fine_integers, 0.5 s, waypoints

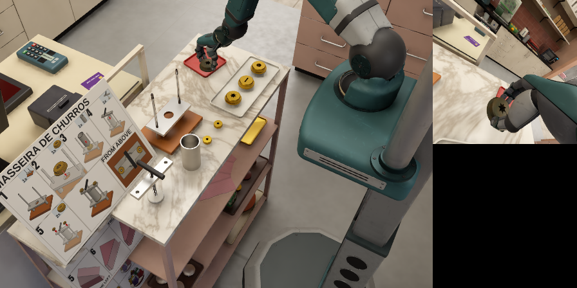R 595 -174 104, 0 1 -100, 94 -34 0, 41, tips 16 18 124, 21 74 125, 4 75 125. Base. Camera -27 812 1135, 32 -53 -78, -86 -51 0
59487,-17426,10444,-25674,-17992,-18,4140,1575,1807,12445,2149,7443,12536,422,7451,12521,0,0,0

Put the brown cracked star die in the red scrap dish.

64710,-24161,8084,-26323,-17143,-94,2670,1764,4009,11943,2041,6107,12243,466,6825,12339,11,0,0
